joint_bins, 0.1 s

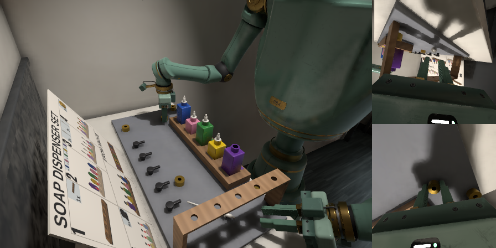R joints 8 19 1 99 67 -131 69, 379 -345 27, 0 0 -100, -34 -94 0, 29. L joints 4 62 -47 107 -53 10 -92, 373 217 70, 55 -69 -47, 78 62 0, 23. Torso joints 452. Base. Camera 687 368 493, -42 -73 -54, -88 48 4

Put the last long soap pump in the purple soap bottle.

128 128 128 128 128 128 128 1 130 127 126 127 127 128 129 54 128 128 128 128
